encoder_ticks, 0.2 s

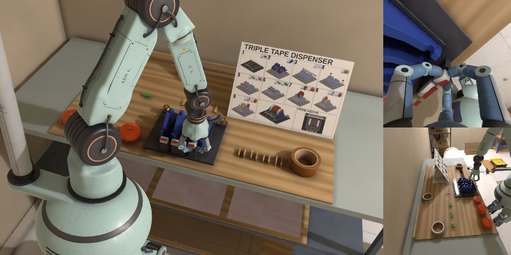R joints 36 22 136 20 17 111, 257 -198 66, 2 2 -100, -97 -24 -2, 13, tips 0 -19 131, 11 4 132, -12 6 132. Torso joints 280. Base. Camera -612 -445 1035, 69 21 -69, 32 -95 3
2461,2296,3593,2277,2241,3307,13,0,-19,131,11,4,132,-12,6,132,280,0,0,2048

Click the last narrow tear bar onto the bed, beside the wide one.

2458,2295,3595,2274,2241,3313,1,0,-9,125,8,2,131,-7,-3,125,280,0,0,2048
